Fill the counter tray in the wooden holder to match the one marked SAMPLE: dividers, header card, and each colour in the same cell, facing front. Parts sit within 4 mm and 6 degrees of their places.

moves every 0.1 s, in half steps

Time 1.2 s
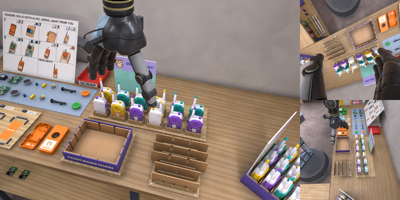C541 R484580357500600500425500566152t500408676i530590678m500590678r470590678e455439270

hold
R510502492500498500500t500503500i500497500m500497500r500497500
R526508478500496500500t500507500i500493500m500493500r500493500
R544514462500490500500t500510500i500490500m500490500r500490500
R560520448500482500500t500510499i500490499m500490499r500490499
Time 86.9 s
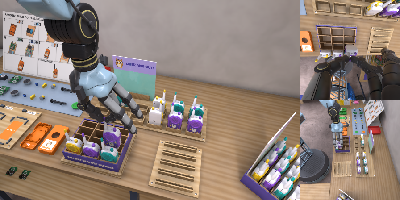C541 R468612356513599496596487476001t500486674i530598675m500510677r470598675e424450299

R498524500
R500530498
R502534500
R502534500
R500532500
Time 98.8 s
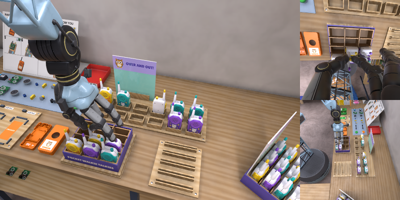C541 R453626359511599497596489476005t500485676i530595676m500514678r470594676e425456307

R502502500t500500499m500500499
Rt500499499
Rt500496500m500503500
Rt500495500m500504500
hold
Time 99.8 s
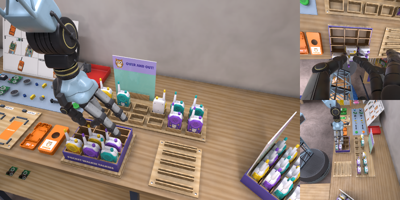C541 R454620360511599497596489476016t500480676i530613666m500519678r470612667e425453303

R523460574i500511492m500501500r500511491
R527484588i500507495r500508494
R527500594r500504497e522540544
R527504596i500501499
R529506596i500501499
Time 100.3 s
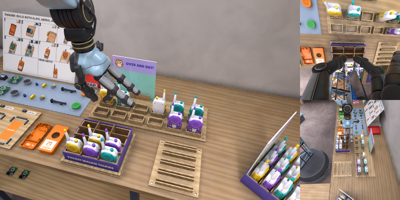C541 R461615384511599496596489476017t500479676i530623659m500520678r470624658e429461311

R527506596r500502498
R527506596i500503497
R529508594r500503497
R529516590
R525528584
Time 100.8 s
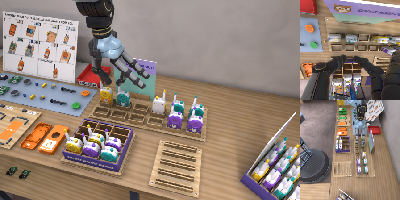C541 R468618409510599496596489476017t500479676i530622659m500520678r470623659e434477325

R516538560502498500500
R508540528
R504530506504500500500
R500516498
R500506498
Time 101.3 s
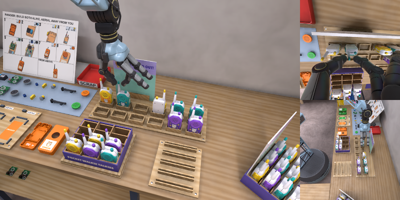C541 R471626418510599497597489476017t500479676i530622659m500520678r470622659e436487332

hold
R500500498
hold
hold
hold
Rt500503500i500503498m500497500r500503498
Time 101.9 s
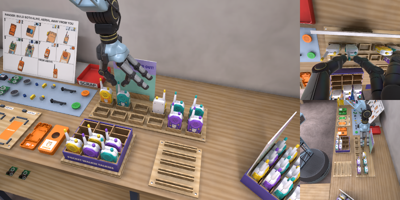C541 R470626417510599497597489476017t500479676i530622659m500520678r470622659e436486332

Rt500505500m500495500
Rt500505500
Rt500505500m500495500
Rt500505500m500495500
Rt500505500m500495500
R500498500t500505498i500499501m500493497r500499501
